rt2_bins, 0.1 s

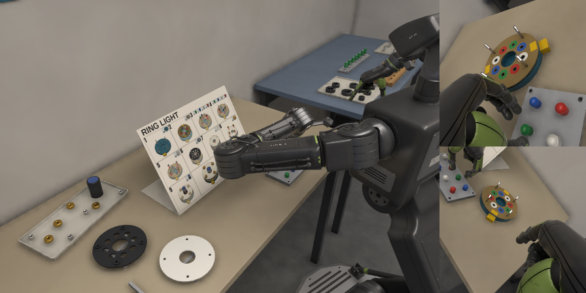R 328 -231 1039, 0 2 -100, 71 71 1, 72, tips 15 -12 123, 15 105 124, 7 44 75, -10 40 66, -21 39 60. L 375 104 897, 1 0 -100, -90 44 0, 28, tips 15 -25 125, 24 -68 125, 7 -68 126, -10 -41 66, -22 -39 59. Base. Camera -367 868 1614, 71 -44 -55, -54 -84 -2

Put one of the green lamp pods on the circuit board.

0 128 128 128 128 128 128 65 128 128 128 128 128 128 128 128 128 128 128 128 128 128 128 128 128 126 127 128 127 179 128 128 128 128 128 128 128 128 128 128 128 128 128 128 128 128 128 128
